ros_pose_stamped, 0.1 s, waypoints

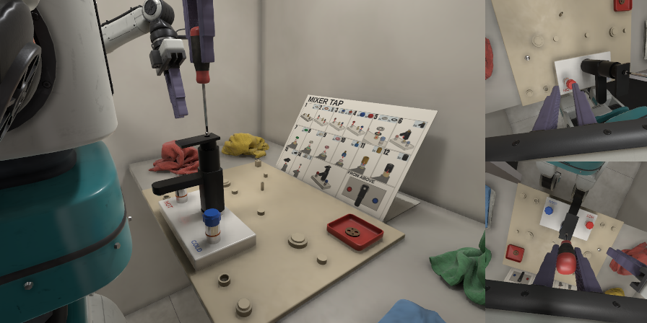R 332 99 394, 1 0 -100, -19 98 0, 29. L 332 265 261, 0 -33 -94, 0 -94 33, 24. Base. Camera 117 -397 382, 49 79 -36, 85 -53 -2
right_pose: {position: {x: 0.3325, y: 0.0992, z: 0.3941}, orientation: {x: -0.096, y: 0.995, z: 0.000, w: 0.005}}
right_gripper: {position: 0.0286}
left_pose: {position: {x: 0.3324, y: 0.2645, z: 0.2607}, orientation: {x: 0.985, y: 0.000, z: 0.002, w: 0.170}}
left_gripper: {position: 0.0242}
base: {forward: 0.0000, left: 0.0000, turn_left: 0.000}

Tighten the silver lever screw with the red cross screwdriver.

right_pose: {position: {x: 0.3327, y: 0.0993, z: 0.3959}, orientation: {x: -0.101, y: 0.995, z: 0.000, w: 0.005}}
right_gripper: {position: 0.0003}
left_pose: {position: {x: 0.3321, y: 0.2652, z: 0.2605}, orientation: {x: 0.986, y: 0.000, z: 0.002, w: 0.168}}
base: {forward: 0.0003, left: -0.0001, turn_left: 0.000}
